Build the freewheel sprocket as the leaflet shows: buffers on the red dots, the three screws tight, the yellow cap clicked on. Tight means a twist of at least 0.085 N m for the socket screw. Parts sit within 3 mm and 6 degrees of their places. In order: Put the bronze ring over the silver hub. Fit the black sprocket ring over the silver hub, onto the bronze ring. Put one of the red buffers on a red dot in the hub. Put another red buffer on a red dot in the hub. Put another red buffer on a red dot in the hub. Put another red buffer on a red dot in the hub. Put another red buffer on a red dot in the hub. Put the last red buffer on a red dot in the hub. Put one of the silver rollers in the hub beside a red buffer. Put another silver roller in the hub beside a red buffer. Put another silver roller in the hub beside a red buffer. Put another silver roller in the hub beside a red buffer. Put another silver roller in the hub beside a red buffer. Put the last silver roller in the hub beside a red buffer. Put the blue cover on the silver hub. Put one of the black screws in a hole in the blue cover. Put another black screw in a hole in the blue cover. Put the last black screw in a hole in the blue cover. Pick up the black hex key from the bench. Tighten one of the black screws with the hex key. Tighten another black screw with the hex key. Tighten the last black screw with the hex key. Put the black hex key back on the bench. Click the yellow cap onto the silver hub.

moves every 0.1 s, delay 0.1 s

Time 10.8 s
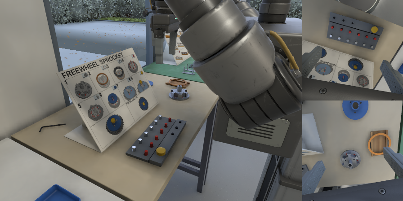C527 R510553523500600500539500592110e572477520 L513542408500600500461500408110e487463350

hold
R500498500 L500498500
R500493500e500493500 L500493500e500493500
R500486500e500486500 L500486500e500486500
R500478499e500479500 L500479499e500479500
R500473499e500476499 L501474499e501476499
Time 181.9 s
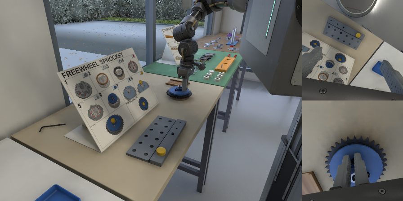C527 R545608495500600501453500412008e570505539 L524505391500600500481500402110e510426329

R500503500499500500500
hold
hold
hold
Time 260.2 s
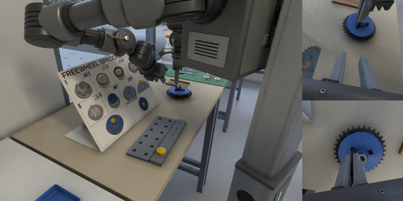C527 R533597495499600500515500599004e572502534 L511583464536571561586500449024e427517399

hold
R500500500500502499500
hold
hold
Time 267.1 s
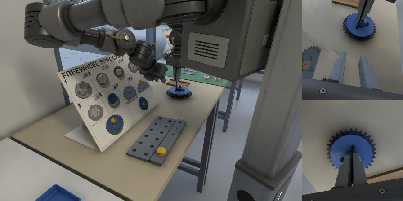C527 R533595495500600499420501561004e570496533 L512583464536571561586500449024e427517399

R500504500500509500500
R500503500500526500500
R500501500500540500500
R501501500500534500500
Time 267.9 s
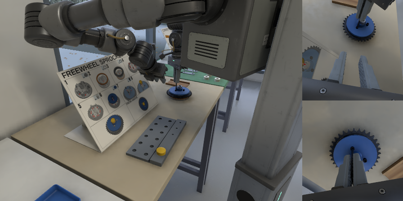C527 R533597495500600499453501588004e571500534 L512583464536571561586500449024e427517399

hold
R500501500500513500500
R500501500500525500500
R500501500500523500500e500501500
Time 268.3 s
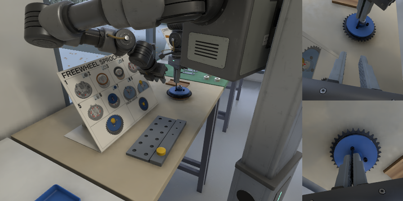C527 R533597495500600500462500593004e571500534 L512583464536571561586500449024e427517399

hold
hold
hold
R501501500
R501501500500507500500
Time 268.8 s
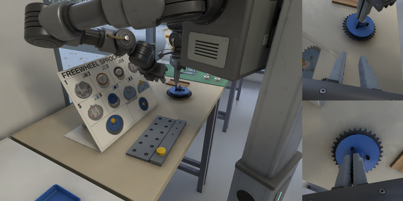C527 R533597495500600499476501597004e571500534 L511583464536571561586500449024e427517399

R501501500500520500500
R501500500500524500500
R501500500500516500500
R501500500500506499500
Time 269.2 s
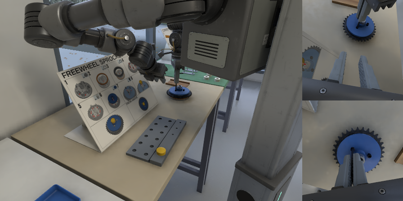C527 R533597495499600500495500600004e572501534 L511583464536571561586500449024e427517399

hold
hold
R501501500500514500500
R501501500500525500500
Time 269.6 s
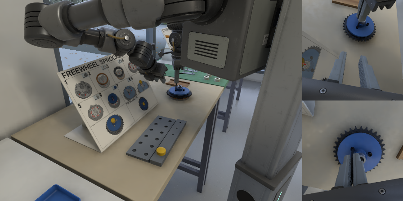C527 R533597495499600500500500600004e572502534 L511583464536571561586500449024e427517399

R501500500500522500500
R501500500500510499500
hold
hold
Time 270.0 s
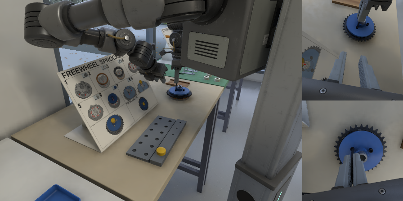C527 R533597495499600500524500597004e572503534 L511583464536571561586500449024e427517399

R501497500500493500500
R501495500500484500500
R500495500500469500500e497489499
R499497500500455500500
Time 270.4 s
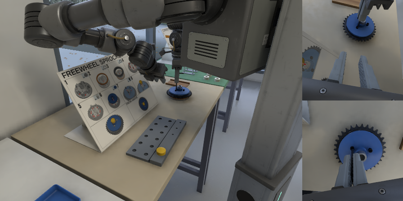C527 R533596495499600500516500599004e572502534 L511583464536571561586500449024e427517399

R499498500500447500500
R500499500500445500500
R500500501500445500500e497493499
R500500501500447500500
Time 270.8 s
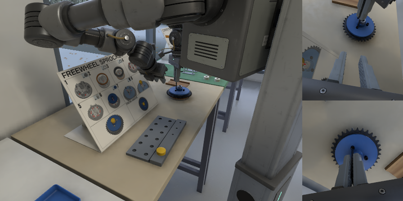C527 R533595495500600499455500589004e571499534 L511583464536571561586500449024e427517399

R500500501500465500500
R500500499500484500500
hold
hold
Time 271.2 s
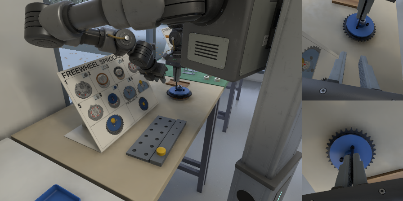C527 R533595495500600499418500557004e570497534 L512583464536571561586500449024e427517399

hold
R500501500
R500503500
R500505500500503500500
R501505500500509500500
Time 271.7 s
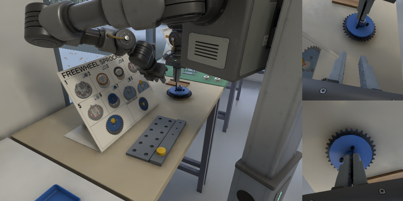C527 R533596495500600499417500556004e570497533 L512583464536571561586500449024e427517399

R501503500500526500500
R501501500500540500500e502505501
R500501500500534500500
R500501500
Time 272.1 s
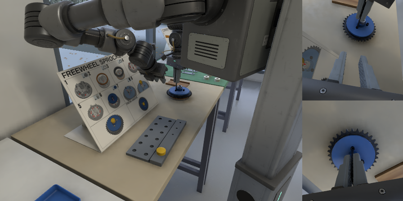C527 R533597495500600500442500582004e571499534 L512583464536571561586500449024e427517399

R500501500500504500500
hold
hold
R500501500500513500500
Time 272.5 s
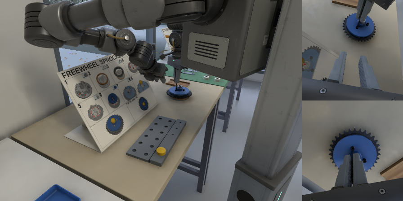C527 R533597495500600500449500586004e571500534 L512583464536571561586500449024e427517399

R500501500500525500500
R500501500500523500500
hold
hold
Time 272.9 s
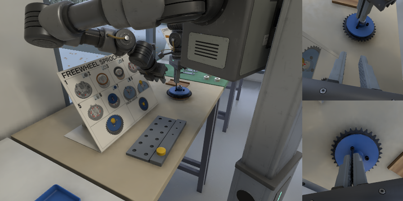C527 R533597495500600500470500596004e571501534 L512583464536571561586500449024e427517399

hold
R500495500500495500500
R500489500500487500500
R500488500500472500500e499485501
R500492499500459500500e498486500
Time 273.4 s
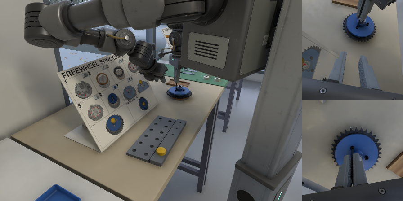C527 R533595495500600500465500594004e571499534 L511583464536571561586500449024e427517399

R500495499500450500500e498487500
R500496499499449500500e498492498
R500496500500448500500e498490499
R500497500500449500500e496491497
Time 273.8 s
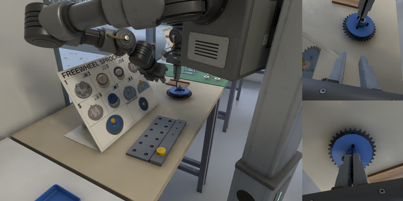C527 R533593495500600499419500558004e571495534 L511583464536571561586500449024e427517399

R500496500500448500500
R500497499500449500500
R500496499500449500500
R500496500500449500500
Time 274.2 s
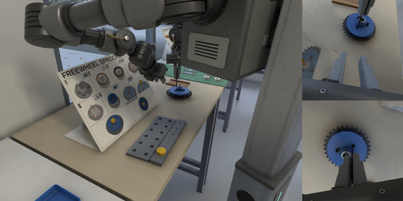C527 R533591495501600499400501494004e569491533 L512583464536571561586500449024e427517399

R500496501500448500500e497490497
R500496500500448500500e497488497
R500496499500449500500e497489497
R500496499500452500500e498491498
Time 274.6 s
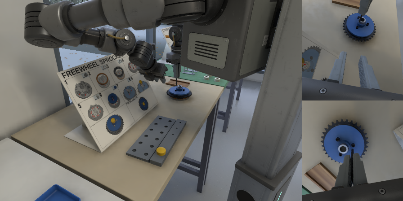C527 R533590495501600500426501432004e568488532 L512583464536571561586500449024e427517399

R500497500500460500500e499492499
R500498500500471500500
R500499500500484500500
hold
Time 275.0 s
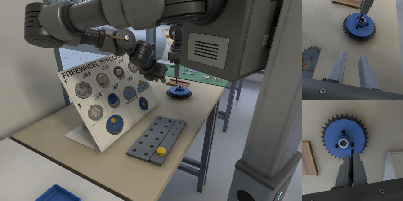C527 R533589495501600500471501404004e567485531 L512583464536571561586500449024e427517399

hold
R501500500500500500500
hold
R500502500500496500500
R500505500500490500500
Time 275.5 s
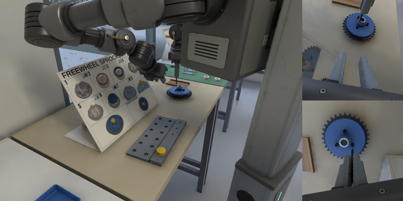C527 R533589495501600500477501403004e567485531 L512583464536571561586500449024e427517399

R500508500500483500500
R500510500500478500500
R500511500500476500500
R500512500500476501500
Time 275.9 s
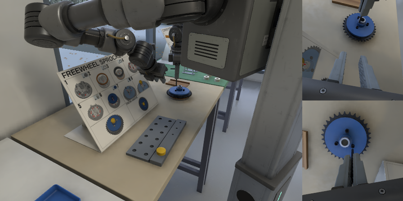C527 R533591495501600501496501400004e567486531 L511583464536571561586500449024e427517399

R500511500500478501500
R500509500500481500500e497502499
R500506500500487500500
R500505500
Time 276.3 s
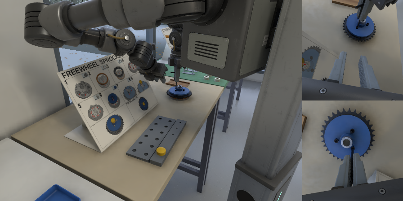C527 R533596495500600501525501403004e566489530 L512583464536571561586500449024e427517399

R500504500500501500500
R500503500500508500500
R500501500500513500500
R501501500500516500500
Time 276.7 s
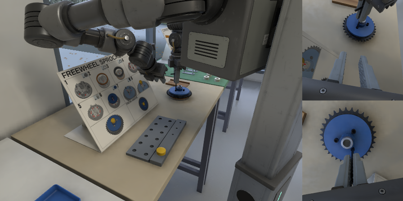C527 R533597495500600501527501404004e565490530 L511583464536571561586500449024e427517399

R501501500500517500500
R500501500500516500500
R500501500500514500500
R500503500500510500500
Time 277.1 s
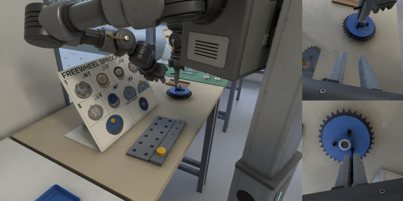C527 R533597495500600501506501400004e566491531 L511583464536571561586500449024e427517399

R500504500500506500500
hold
hold
R500502500500520500500
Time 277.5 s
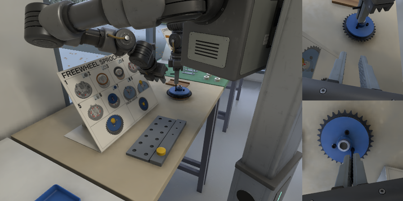C527 R533598495500600501496501400004e566492531 L512583464536571561586500449024e427517399

R500501500500537500500e503505502
R501501500500534500500
hold
R501501500500504500500
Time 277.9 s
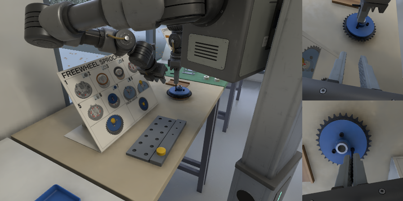C527 R533598495500600501464501407004e567493531 L512583464536571561586500449024e427517399

hold
hold
R500501500500513500500
R500501500500524500500
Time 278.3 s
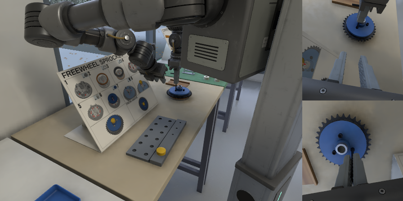C527 R533598495500600501461501408004e567494531 L512583464536571561586500449024e427517400

R500501500500523500500
hold
hold
hold
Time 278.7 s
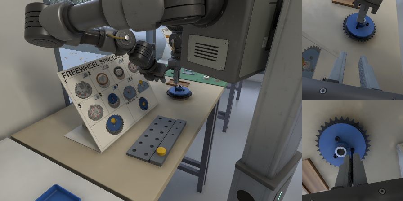C527 R533598495500600501440501420004e567495532 L512583464536571561586500449024e427517400

R501501500500514500500
R501501500500525500500
R501501500500523500500
hold
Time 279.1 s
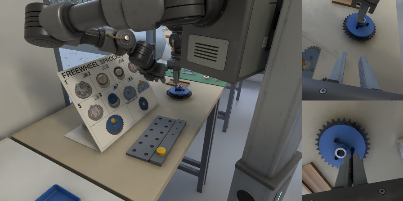C527 R533598495500600501432500426004e568496532 L511583464536571561586500449024e427517400

hold
hold
R500501500500514500500
R500501500499525500500e501502500
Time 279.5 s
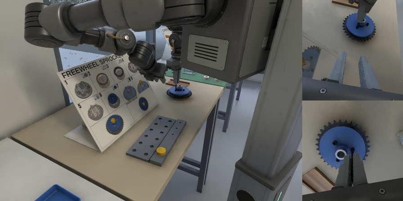C527 R533598495500600501422500437004e568496532 L512583464536571561586500449024e427517400

R500501500499523500500
hold
hold
hold
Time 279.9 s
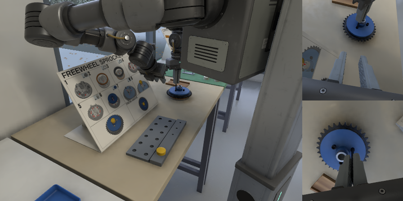C527 R533598495500600500409500458004e569496532 L512583464536571561586500449024e427517400

R500501500500513499500
R501501500500525500500
R501501500500523500500
hold
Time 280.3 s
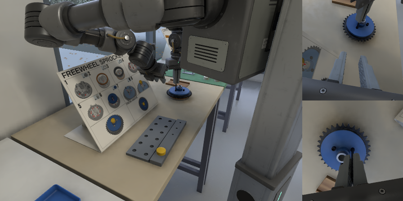C527 R533598495500600500406500466004e569497533 L512583464536571561586500449024e427517400

hold
hold
R500501500500514499500
R500501500500525499500
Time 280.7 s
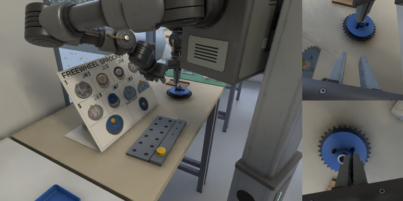C527 R533598495500600500402500481004e569498533 L512583464536571561586500449024e427517400

R501500500500522500500
R501500500500510500500
hold
hold
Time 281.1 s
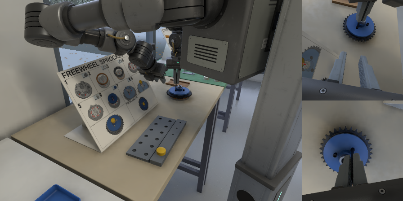C527 R533598495500600500400500505004e570499533 L511583464536571561586500449024e427517400

R501500500500514500500
R501500500500525500500
R501500500500523500500
hold
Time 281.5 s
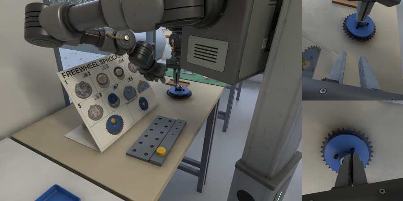C527 R533598495500600500401500515004e570500533 L511583464536571561586500449024e427517400

hold
hold
R500500500500514499500e498499499
R500500500500525499500
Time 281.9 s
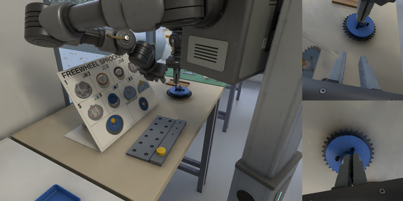C527 R533598495500600500404500529004e570500533 L511583464536571561586500449024e427517400

R501500500500523500500
R501500500500511500500
hold
hold
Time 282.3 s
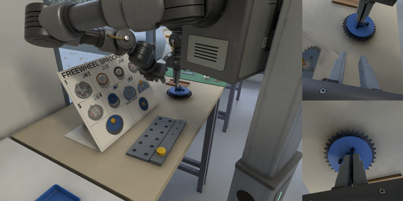C527 R533598495500600500414500551004e571501534 L511583464536571561586500449024e427517400

hold
R501500500500513500500
R501500500500524500500
R501500500500522500500
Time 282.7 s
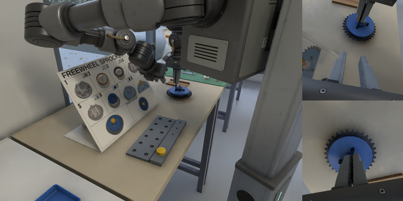C527 R533598495500600500417500555004e571501534 L511583464536571561586500449024e427517400

R500500500500511499500
hold
hold
hold
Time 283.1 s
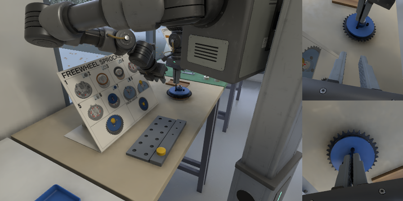C527 R533598495500600500430500571004e571502534 L512583464536571561586500449024e427517400

R501500500500513500500
R501500500500524500500e502502501
R501500500500522500500
hold
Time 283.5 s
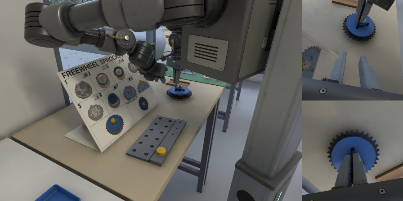C527 R533598495500600500441500581004e571502534 L511583464536571561586500449024e427517400

R501500500500503500500
hold
hold
hold
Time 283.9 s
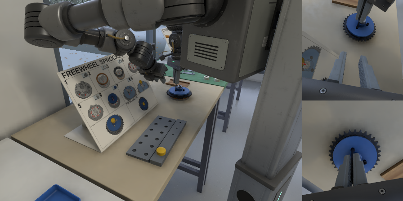C527 R533598495500600500448500586004e571503534 L511583464536571561586500449024e427517399

R501500500500514500500
R500500500500525500500
R500500500500523499500
hold
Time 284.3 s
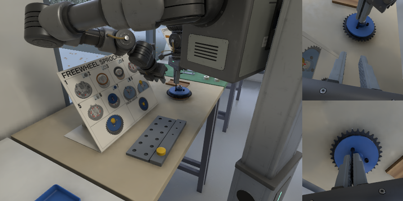C527 R533598495500600500466500594004e572503534 L511583464536571561586500449024e427517399

R501500500500503500500
hold
hold
R500500500500514500500e498499499
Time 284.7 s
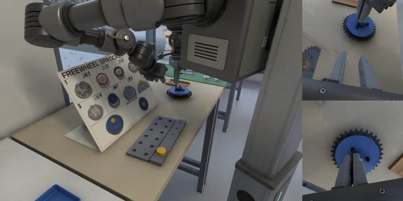C527 R533598495500600500470500596004e572504534 L511583464536571561586500449024e427517399

R500500500500525500500
R500500500500523500500
hold
hold
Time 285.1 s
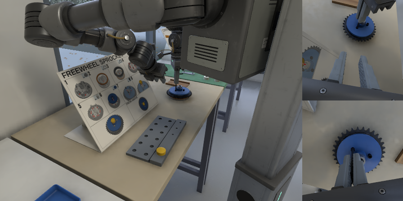C527 R533598495500600499493501600005e572504534 L511583464536571561586500449024e427517400

hold
R500500500501488501500
R500498500501477501500
R501489500500478500500
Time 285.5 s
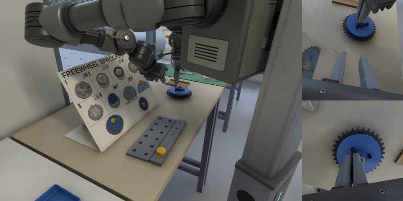C527 R533598495500600500485500599005e572504534 L512583464536571561586500449024e427517400

R501478500500487500500e498471499
R501472500500487500500e497461498
R502473499500477500500
R503483499500461499500
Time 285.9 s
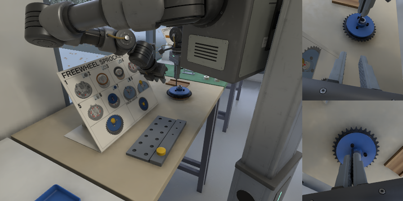C527 R533590495500600500463500593004e571495534 L512583464536571561586500449024e427517400

R504492500500449500500
R505498501500442500500e502492500
R505500501500439500500e501491500
R505500500500439500500e502496501
